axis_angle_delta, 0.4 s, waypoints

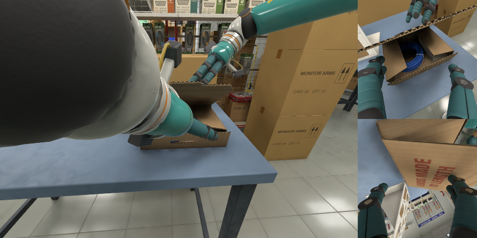R 523 -234 968, -2 74 -68, -86 33 38, 125, tips 0 -72 146, 12 70 147, -12 70 146. L 410 -134 939, 64 -51 -57, -71 -68 -19, 126, tips 0 75 146, 12 -74 147, -12 -74 147. Base. Head -25 27. Camera 191 -39 1068, 81 -37 -46, -42 -91 0

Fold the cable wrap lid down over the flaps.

right position: -0.6 1.4 -1.7; rotation: -0.96 0.21 0.17 2.9; gripper: 12.5; index: 0.0 0.1 -0.1; middle: 0.0 0.0 0.0
left position: -0.3 4.7 0.1; rotation: 0.50 0.85 -0.17 15.2; thumb: 0.0 -0.1 0.0; index: 0.0 0.0 0.0; middle: 0.0 -0.1 0.0
